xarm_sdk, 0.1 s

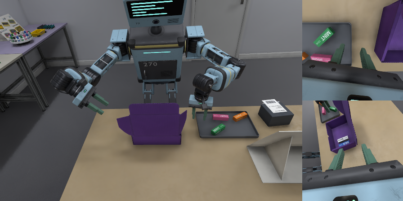R 654 -237 250, 9 73 -67, 99 -16 -5, 49. L 563 220 101, 1 0 -100, -24 -97 0, 44. Base. Camera 1321 47 782, -80 -8 -60, -5 100 -6
right.set_servo_cartesian([653.7, -237.0, 249.7, -176.1, -47.4, 78.1])
right.set_gripper_position(380)
left.set_servo_cartesian([563.3, 219.9, 100.7, 180.0, -0.6, -13.8])
left.set_gripper_position(341)
base.move(0.0, 0.0, 0.0)

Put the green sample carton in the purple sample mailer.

right.set_servo_cartesian([653.7, -237.2, 249.6, -176.1, -47.4, 78.1])
left.set_servo_cartesian([565.8, 248.3, 94.7, 180.0, -0.6, -22.8])
base.move(0.0, -0.2, 0.0)
